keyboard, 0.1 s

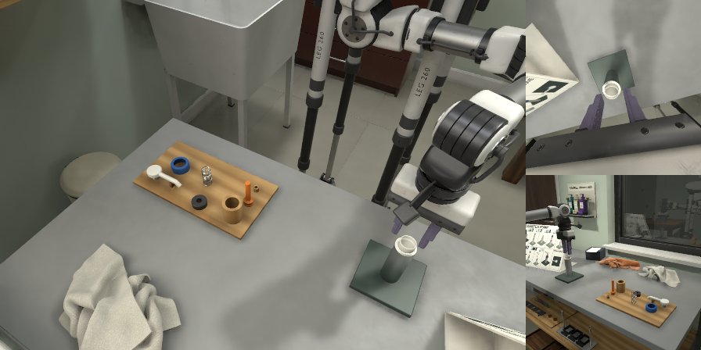R 254 517 331, 0 100 0, -81 0 59, 36. Base. Camera 678, 1 75 66, 100 -1 0

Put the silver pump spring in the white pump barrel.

> a13 r1 w10
